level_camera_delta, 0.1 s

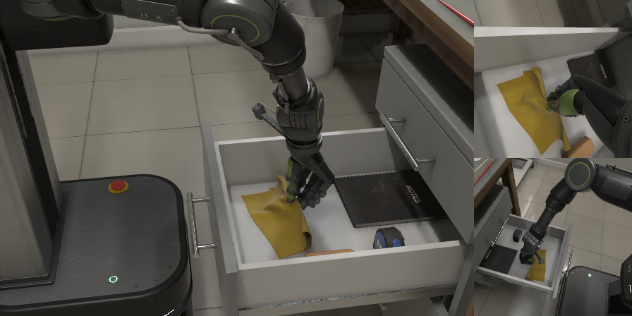R 107 699 826, -37 89 -28, 70 46 55, 0, tips 16 46 112, 25 59 112, 6 59 114, -11 54 112, -28 55 99. Camera 752, 0 59 81, 100 1 0

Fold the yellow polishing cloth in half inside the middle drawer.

R507501502498503503500t502508497i500496498m500497499r500501500l500500500
